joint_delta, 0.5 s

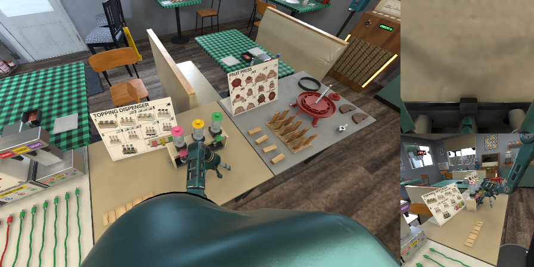R joints 26 11 82 -39 -93 -89, 378 -221 18, 3 0 -100, 49 87 1, 148, tips 0 -109 135, 94 54 138, -94 54 138. Torso joints 763. Base. Head -25 55. Camera 95 -31 847, 52 -24 -82, -42 -91 0

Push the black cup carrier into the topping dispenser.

R497505490500502506500t500500500i500501500m499500499 B500500500
